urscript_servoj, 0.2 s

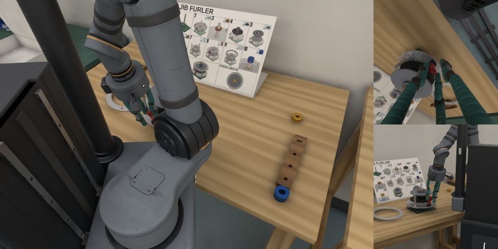R joints -57 -80 7 137 -36 41 -3, 10 361 104, 12 23 -97, -49 -83 -26, 36. Torso joints 697. Base. Camera 174 -219 631, -5 71 -70, 100 1 -6
servoj([-0.9927, -1.3891, 0.1167, 2.3875, -0.6293, 0.7071, -0.0485])
rq_move(184)
set_torso([0.697])
set_base([0.000, 0.000, 0.0000])

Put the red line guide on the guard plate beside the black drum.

servoj([-0.9888, -1.3863, 0.1211, 2.3893, -0.6157, 0.6943, -0.0574])
rq_move(189)
